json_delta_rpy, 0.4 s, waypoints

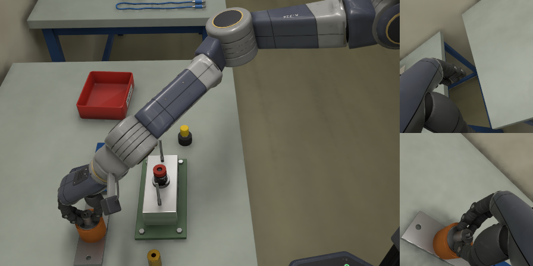R 690 -117 74, 0 -3 -100, 99 -15 1, 15, tips 15 32 124, 23 61 125, 5 63 125, -10 42 56, -22 41 51. L 413 303 276, 0 0 -100, -100 0 0, 96, tips 15 12 123, 21 -106 124, 4 -106 125, -13 -107 122, -28 -104 102. Base. Camera 540 358 760, -12 -69 -71, -98 18 -1

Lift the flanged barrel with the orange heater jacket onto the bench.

{"right": {"position": {"x": 0.0, "y": -0.1, "z": -0.8}, "grip": 0.21, "thumb": {"thumb_x": -0.1, "thumb_y": -2.9, "thumb_z": 0.2}, "index": {"index_x": 0.1, "index_y": 3.5, "index_z": 0.2}, "middle": {"middle_x": -0.1, "middle_y": 3.4, "middle_z": 0.2}, "ring": {"ring_x": -0.5, "ring_y": -0.5, "ring_z": 0.6}, "little": {"little_x": 0.4, "little_y": 0.0, "little_z": -0.1}}, "left": {"position": {"x": -0.2, "y": -0.1, "z": 0.0}}, "base": {"forward": 0.2, "left": 0.0, "turn_left": 0.0}}
